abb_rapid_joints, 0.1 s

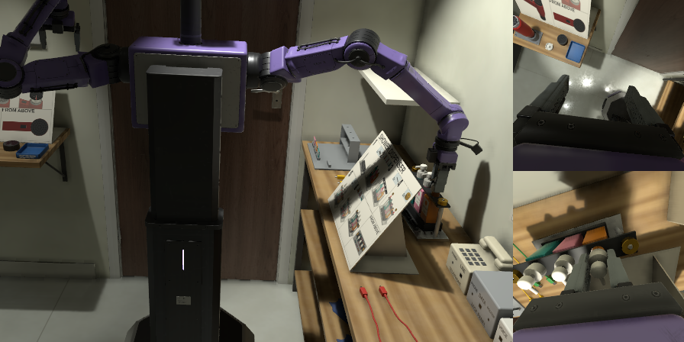R joints 46 130 60 69 -10 -61 -163, -92 -763 158, 0 0 -100, -100 6 0, 31. L joints 106 124 126 138 -21 -138 -102, 257 449 453, 41 14 -90, 19 -98 -7, 94. Torso joints 828. Base. Camera -1521 -147 828, 91 -4 -41, -2 -100 5
T_ROB_R: MoveAbsJ [45.9,130.3,59.6,69.4,-10.0,-61.5,-163.3], vmax, fine, tool0;
T_ROB_R: g_MoveTo 30.8;
T_ROB_L: MoveAbsJ [106.5,123.5,125.6,138.3,-20.6,-137.8,-101.8], vmax, fine, tool0;
T_ROB_L: g_MoveTo 94.0;
Set_torso [828.5];
Set_base [0.0,0.0,0.0];

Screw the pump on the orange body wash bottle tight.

T_ROB_R: MoveAbsJ [47.2,130.1,59.2,69.1,-11.1,-61.3,-162.9], vmax, fine, tool0;
T_ROB_R: g_MoveTo 0.4;
T_ROB_L: MoveAbsJ [106.5,123.6,125.6,138.3,-20.6,-137.8,-101.8], vmax, fine, tool0;
Set_base [0.0,0.1,0.0];
